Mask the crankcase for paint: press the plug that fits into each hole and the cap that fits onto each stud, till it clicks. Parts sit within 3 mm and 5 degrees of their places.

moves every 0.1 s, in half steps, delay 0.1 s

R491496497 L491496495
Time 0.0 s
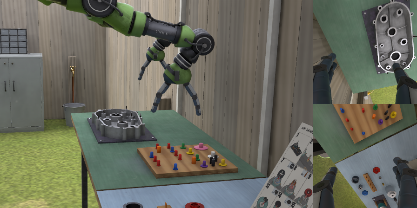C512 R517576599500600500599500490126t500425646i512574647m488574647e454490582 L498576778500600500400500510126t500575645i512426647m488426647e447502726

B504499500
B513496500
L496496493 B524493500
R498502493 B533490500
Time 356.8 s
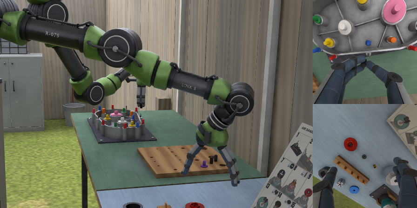C512 R539609536500600499590500457126t500425646i512574647m488574647e475522541 L482609777498600492506508599001t500510645i512492647m488492647e428582704

L496516507
L499516501
L499514499
hold
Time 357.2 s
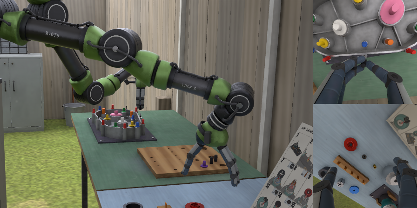C512 R539609536500600499590500457126t500425646i512574647m488574647e475522541 L481612779498600492505508600001t500510645i512492647m488492647e428582704

L498504496
hold
hold
L499498499
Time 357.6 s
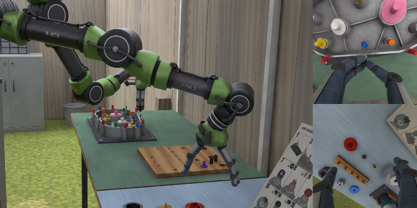C512 R539609536500600499590500457126t500425646i512574647m488574647e475522541 L481613779498600492505508600001t500510645i512492647m488492647e427583704

hold
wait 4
L497496494
hold
hold
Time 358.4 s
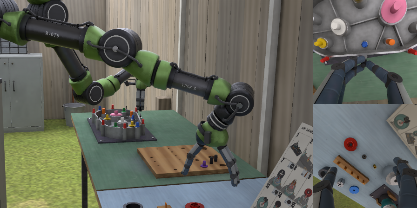C512 R539609536500600499590500457126t500425646i512574647m488574647e475522541 L481613779498600492505508600001t500510645i512492647m488492647e427583704

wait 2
L499502499
L499504499
L500506497
L501506496
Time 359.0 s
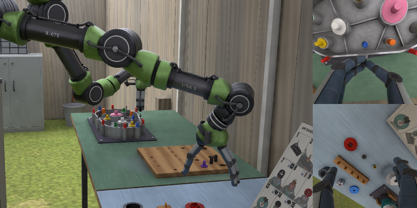C512 R539609536500600499590500457126t500425646i512574647m488574647e475522541 L482613779498600492505508600001t500510645i512492647m488492647e427583704

L501506496
L498504496
L497504497
hold
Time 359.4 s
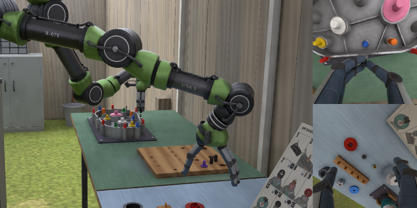C512 R539609536500600499590500457126t500425646i512574647m488574647e475522541 L482615778498600492505508600001t500510645i512492647m488492647e427583703

hold
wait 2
L497500497
L496502499
L497502497
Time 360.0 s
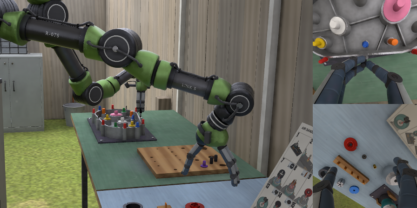C512 R539609536500600499590500457126t500425646i512574647m488574647e475522541 L482615778498600492505508600001t500510645i512492647m488492647e427583703

L499502499
L499504499
L497504497
L497504497
